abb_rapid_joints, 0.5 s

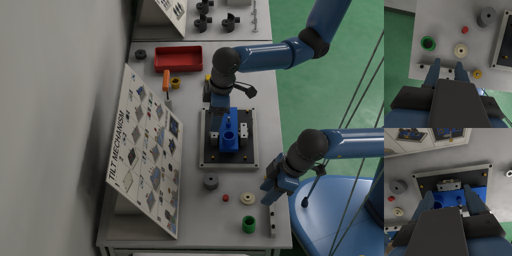R joints -8 14 96 -5 -103 29, 543 -165 103, 14 -6 -99, -38 -93 0, 68. L joints -7 1 105 8 -83 -17, 523 129 81, 39 -18 -90, -42 -91 0, 35. Torso joints 774. Base. Camera 999 860 1286, -24 -63 -74, -92 39 -4
T_ROB_R: MoveAbsJ [-8.4,14.4,96.1,-4.5,-103.1,29.3], vmax, fine, tool0;
T_ROB_R: g_MoveTo 68.1;
T_ROB_L: MoveAbsJ [-7.4,1.3,105.5,7.6,-82.6,-17.0], vmax, fine, tool0;
T_ROB_L: g_MoveTo 34.6;
Set_torso [774.5];
Set_base [0.0,0.0,0.0];

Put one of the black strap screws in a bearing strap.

T_ROB_R: MoveAbsJ [-4.7,19.9,90.1,-1.1,-103.5,7.3], vmax, fine, tool0;
T_ROB_L: MoveAbsJ [-7.4,1.2,105.7,7.6,-82.6,-17.0], vmax, fine, tool0;
Set_base [0.0,-0.1,0.0];
